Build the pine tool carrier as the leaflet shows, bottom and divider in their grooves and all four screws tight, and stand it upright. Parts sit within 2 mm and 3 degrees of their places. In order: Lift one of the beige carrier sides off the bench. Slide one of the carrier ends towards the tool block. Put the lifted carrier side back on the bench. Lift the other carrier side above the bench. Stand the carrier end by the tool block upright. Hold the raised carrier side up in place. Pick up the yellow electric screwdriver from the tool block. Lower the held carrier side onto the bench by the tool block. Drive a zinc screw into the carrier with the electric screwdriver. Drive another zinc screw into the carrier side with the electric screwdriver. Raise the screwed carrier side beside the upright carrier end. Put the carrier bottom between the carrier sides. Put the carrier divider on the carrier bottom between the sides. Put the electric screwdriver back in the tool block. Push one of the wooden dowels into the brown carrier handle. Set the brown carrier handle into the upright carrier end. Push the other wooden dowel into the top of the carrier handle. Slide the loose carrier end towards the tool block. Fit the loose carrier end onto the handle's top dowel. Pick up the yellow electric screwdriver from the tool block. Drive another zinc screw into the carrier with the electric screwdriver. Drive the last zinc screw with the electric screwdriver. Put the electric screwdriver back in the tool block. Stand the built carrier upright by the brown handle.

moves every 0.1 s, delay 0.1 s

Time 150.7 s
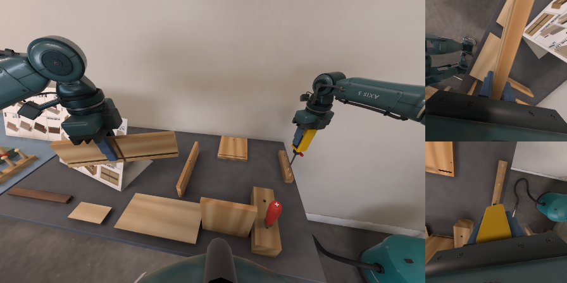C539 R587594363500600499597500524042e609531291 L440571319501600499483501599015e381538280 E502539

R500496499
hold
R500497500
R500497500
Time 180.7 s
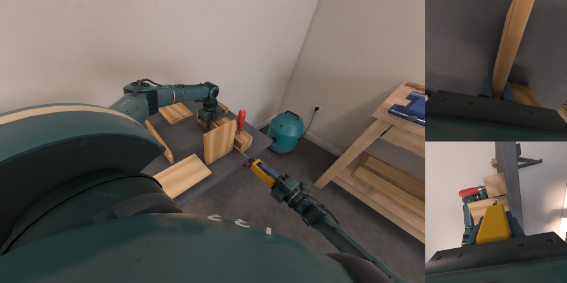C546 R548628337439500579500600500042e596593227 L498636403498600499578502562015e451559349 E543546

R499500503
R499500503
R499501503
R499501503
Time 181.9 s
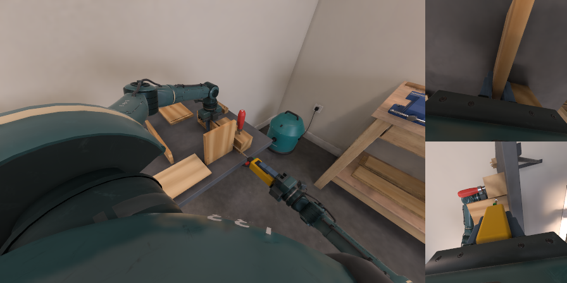C546 R547628339439500579500600500042e595593228 L498636403498600499578502562015e451559349 E543546

hold
R500501502
hold
hold
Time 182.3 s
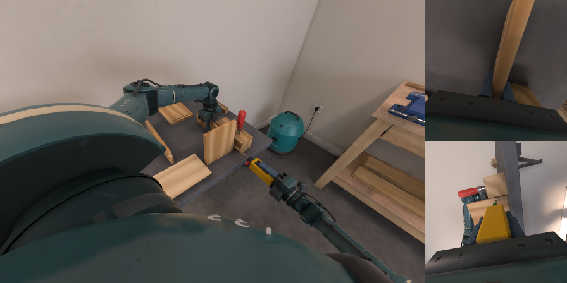C546 R547628338439500579500600500042e595593228 L498636403498600499578502562015e451559349 E543546

hold
hold
hold
hold
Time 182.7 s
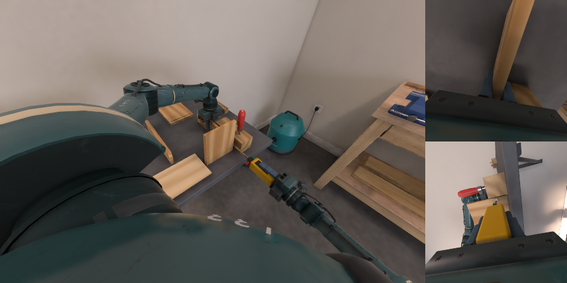C546 R547628338439500579500600500042e595593228 L498636403498600499578502562015e451559349 E543546

hold
R499501503
hold
hold
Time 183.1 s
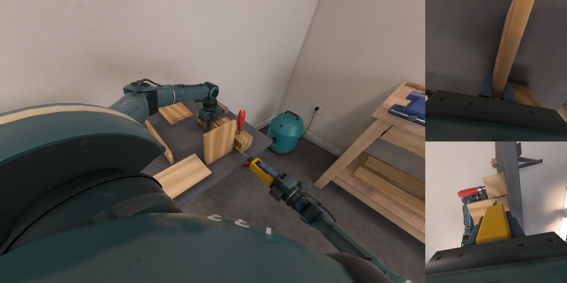C546 R547628339439500579500600500042e595593228 L498636403498600499578502562015e451559349 E543546

hold
R499500502
hold
hold
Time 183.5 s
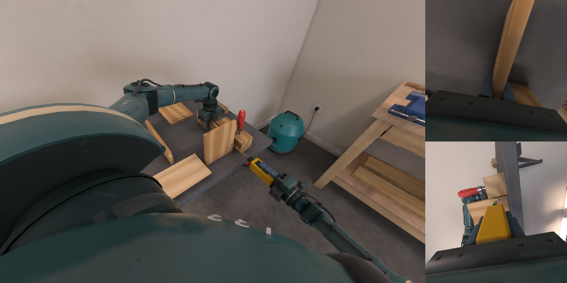C546 R547628338439500580500600500042e595593228 L498636403498600499578502562015e451559349 E543546

hold
R499501503
hold
hold
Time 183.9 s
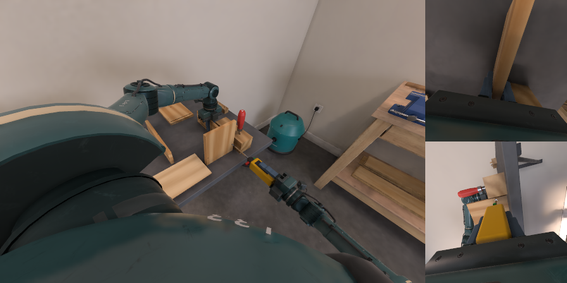C546 R547628339439500579500600500042e595593228 L498636403498600499578502562015e451559349 E543546

hold
hold
hold
hold
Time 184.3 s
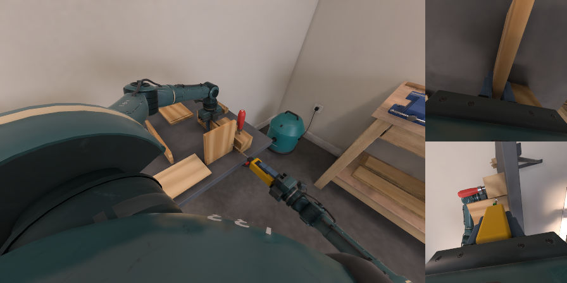C546 R547628339439500580500600500042e595593228 L498636403498600499578502562015e451559349 E543546

R500501501
R501501501
R502501500
hold
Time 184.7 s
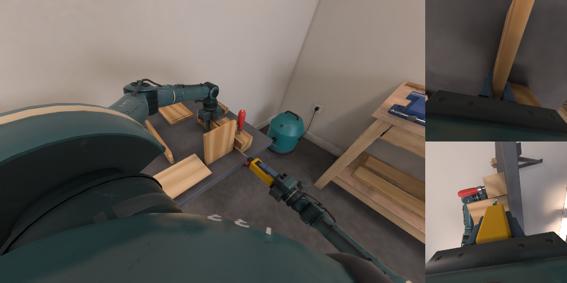C546 R548628338439500579500600500042e595593228 L498636403498600499578502562015e451559349 E543546

R501501500
hold
R501500501
hold
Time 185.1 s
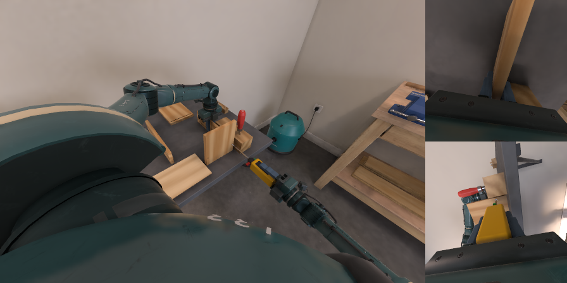C546 R548628338439500579500600500042e596593227 L498636403498600499578502562015e451559349 E543546

hold
hold
hold
hold
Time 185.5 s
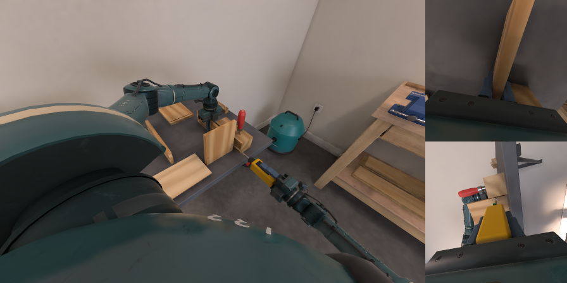C546 R548628338439500579500600500042e596593227 L498636403498600499578502562015e451559349 E543546

hold
hold
hold
hold
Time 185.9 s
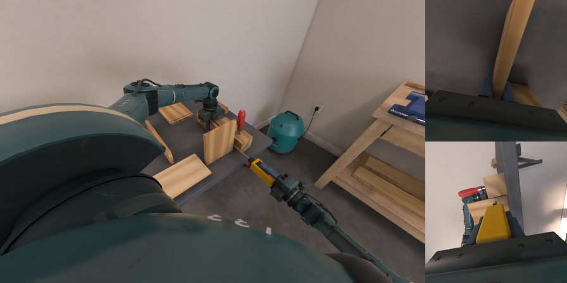C546 R548628338439500579500600500042e596593227 L498636403498600499578502562015e451559349 E543546

hold
R499501501
hold
hold
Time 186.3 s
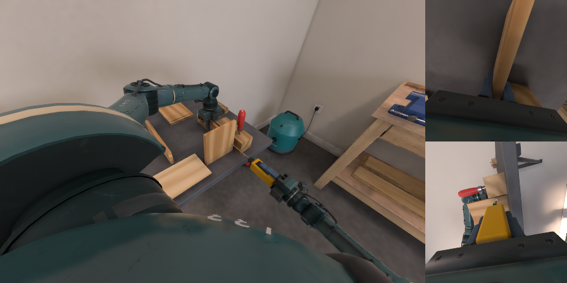C546 R548628338439500579500600500042e596593227 L498636403498600499578502562015e451559349 E543546

hold
hold
hold
hold
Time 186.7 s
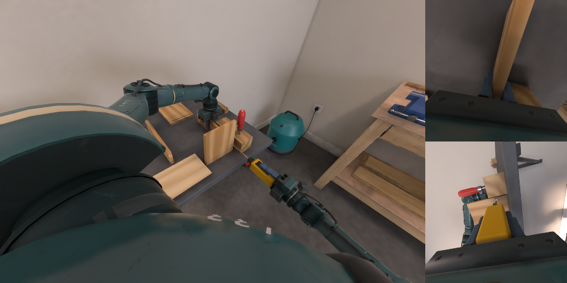C546 R548628338439500579500600500042e596593227 L498636403498600499578502562015e451559349 E543546

hold
hold
hold
R501500502
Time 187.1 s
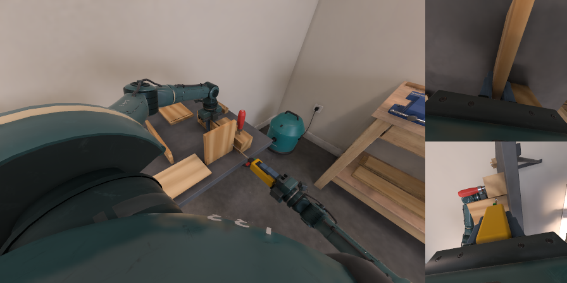C546 R548628338439500579500600500042e596593227 L498636403498600499578502562015e451559349 E543546

hold
hold
hold
hold
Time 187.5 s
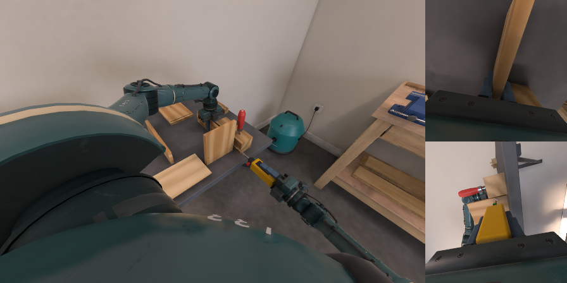C546 R548628338439500579500600500042e596593227 L498636403498600499578502562015e451559349 E543546

hold
hold
hold
hold
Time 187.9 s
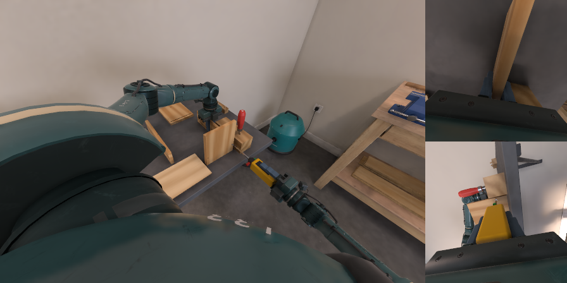C546 R548628338439500579500600500042e596593227 L498636403498600499578502562015e451559349 E543546

hold
hold
hold
hold
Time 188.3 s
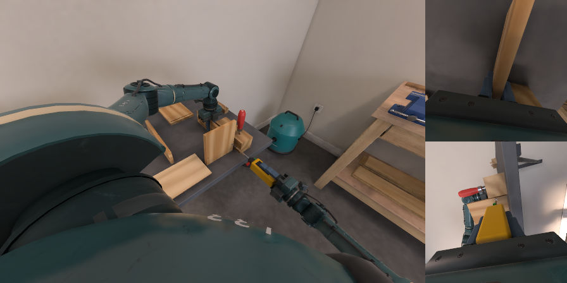C546 R548628338439500579500600500042e596593227 L498636403498600499578502562015e451559349 E543546

hold
hold
hold
hold
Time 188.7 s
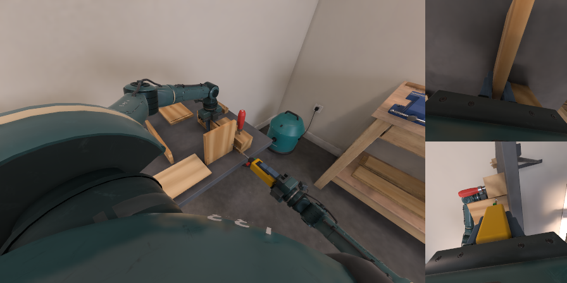C546 R548628338439500579500600500042e596593227 L498636403498600499578502562015e451559349 E543546

hold
hold
hold
hold
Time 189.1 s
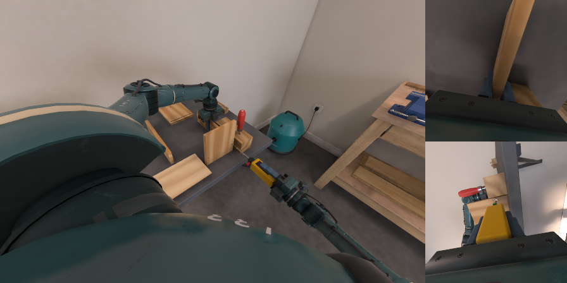C546 R548628338439500579500600500042e596593227 L498636403498600499578502562015e451559349 E543546

hold
hold
hold
hold
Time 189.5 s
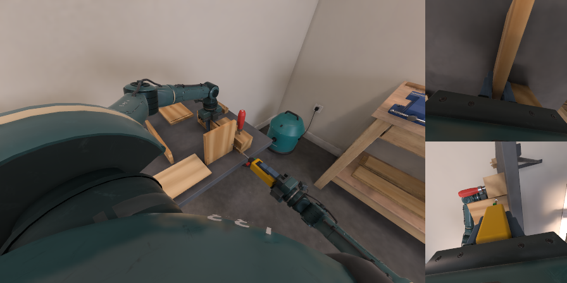C546 R548628338439500579500600500042e596593227 L498636403498600499578502562015e451559349 E543546

hold
hold
hold
hold
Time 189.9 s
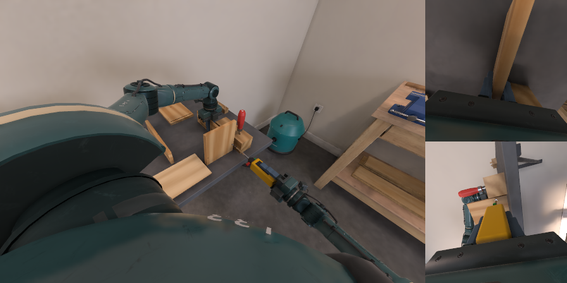C546 R548628338439500579500600500042e596593227 L498636403498600499578502562015e451559349 E543546

hold
hold
hold
hold
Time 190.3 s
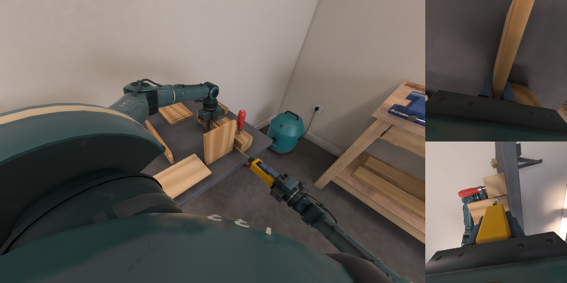C546 R548628338439500579500600500042e596593227 L498636403498600499578502562015e451559349 E543546

hold
R500500501
hold
hold
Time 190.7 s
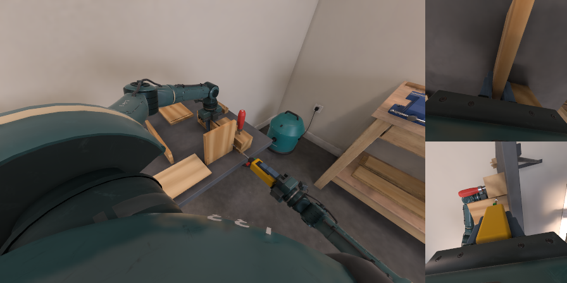C546 R548628338439500579500600500042e596593227 L498636403498600499578502562015e451559349 E543546

hold
hold
hold
hold
R500501502
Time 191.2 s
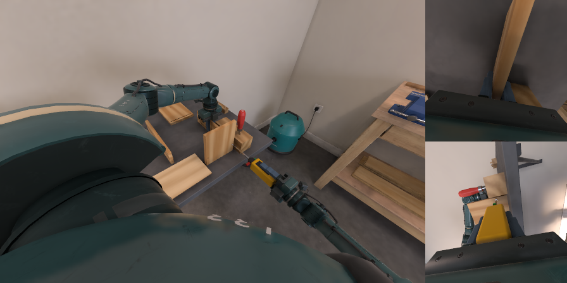C546 R548628338439500579500600500042e596593227 L498636403498600499578502562015e451559349 E543546

R499501503
hold
R499500503
R499500503
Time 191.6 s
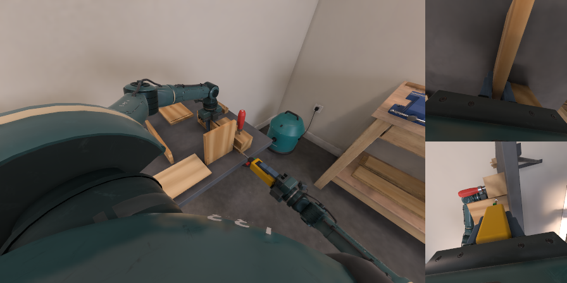C546 R548628338439500579500600500042e595593228 L498636403498600499578502562015e451559349 E543546

R499500503
R499501503
R499501503
R498500503
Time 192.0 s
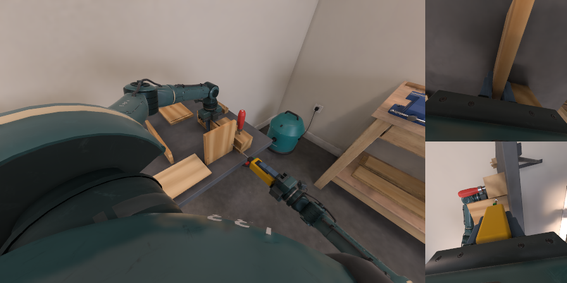C546 R547628339439500579500600500042e595593228 L498636403498600499578502562015e451559349 E543546

R498500503
hold
hold
R500501502
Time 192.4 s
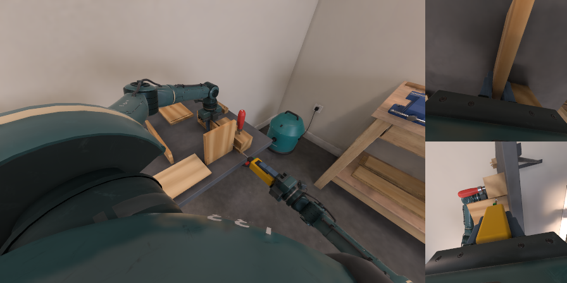C546 R547628339439500580500600500042e595593228 L498636403498600499578502562015e451559349 E543546

hold
hold
hold
hold
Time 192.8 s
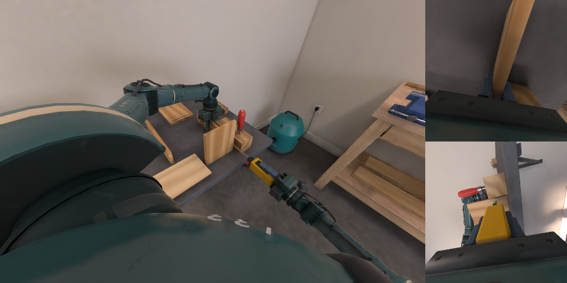C546 R548628339439500579500600500042e595593228 L498636403498600499578502562015e451559349 E543546

hold
R498501504
hold
R497500504
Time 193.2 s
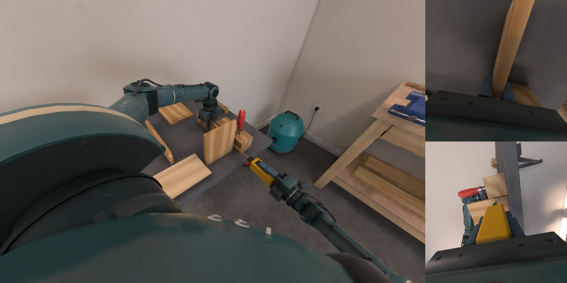C546 R547628339439500579500600500042e595593228 L498636403498600499578502562015e451559349 E543546

hold
R498500505 L500514499
hold
hold
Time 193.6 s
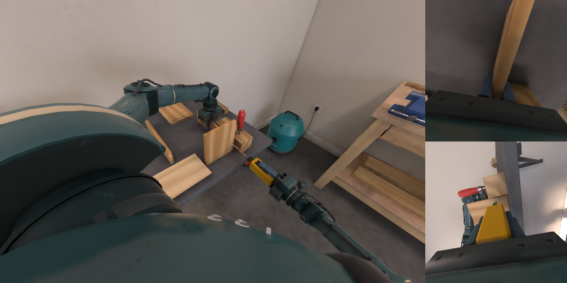C546 R547628339439500579500600500042e595593229 L498636403498600499578502562015e451559349 E543546

R497501505
hold
hold
hold
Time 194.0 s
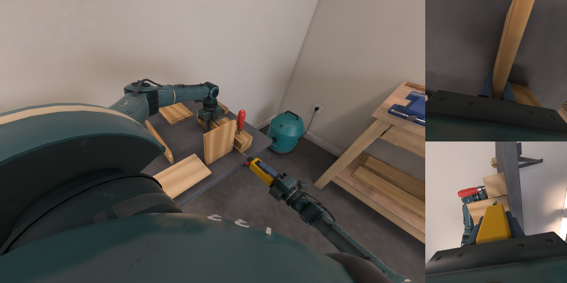C546 R547628339439500579500600500042e595593229 L498636403498600499578502562015e451559349 E543546

hold
hold
hold
hold
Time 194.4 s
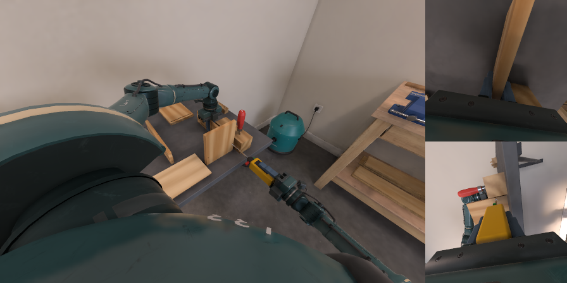C546 R547628339439500579500600500042e595594229 L498636403498600499578502562015e451559349 E543546

hold
hold
hold
hold
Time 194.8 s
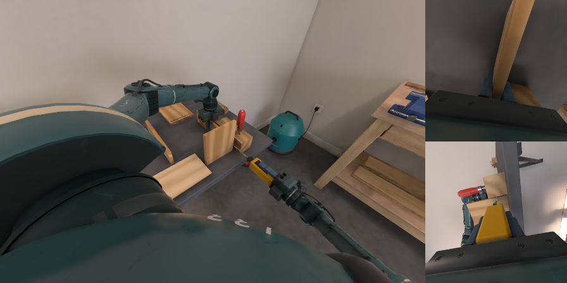C546 R547628339439500579500600500042e595593229 L498636403498600499578502562015e451559349 E543546

R500501502500500500500
hold
hold
hold
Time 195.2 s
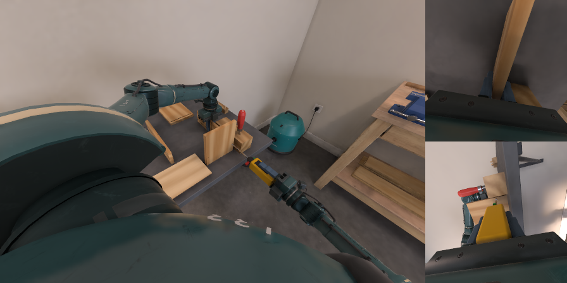C546 R547628339439499579500600501042e595594228 L498636403498600499578502562015e451559349 E543546

hold
R499501503
R498501505
R498501505
R497501506
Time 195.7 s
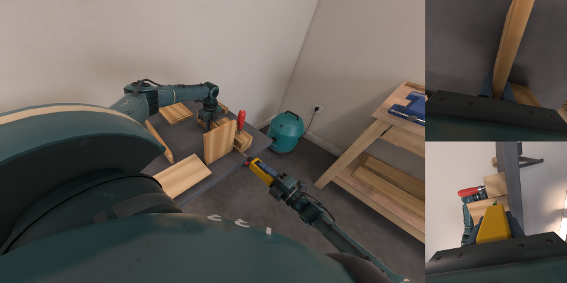C546 R547628339439499579500600501042e594594229 L498636403498600499578502562015e451559349 E543546

R496500506
R495500506
R495500507
R495500507
